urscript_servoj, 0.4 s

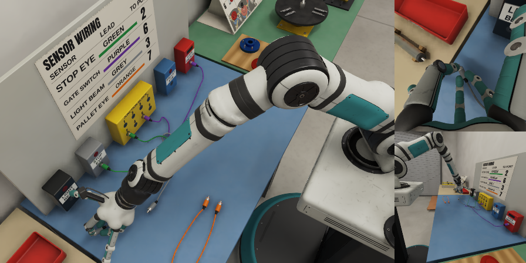R joints -40 47 94 94 7 65, 599 495 66, 40 50 -76, -30 -72 -63, 17, tips 0 -16 146, 113 -36 129, 11 13 147, -11 13 147, -106 -34 135. Torso joints 687. Base. Camera 207 618 958, 30 -49 -82, -86 -51 -1
servoj([-0.6971, 0.8149, 1.6426, 1.6393, 0.1303, 1.1291])
rq_move(227)
set_thumb([0.000, -0.016, 0.146])
set_index([0.113, -0.036, 0.129])
set_middle([0.011, 0.013, 0.147])
set_ring([-0.011, 0.013, 0.147])
set_little([-0.106, -0.034, 0.135])
set_torso([0.687])
set_base([0.000, 0.000, 0.0000])

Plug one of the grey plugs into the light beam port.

servoj([-0.7574, 0.8150, 1.6259, 1.6688, -0.1027, 1.2694])
rq_move(228)
set_middle([-0.014, 0.009, 0.135])
set_ring([0.014, 0.009, 0.135])
set_little([-0.109, -0.036, 0.132])
set_base([0.000, 0.000, -0.0001])
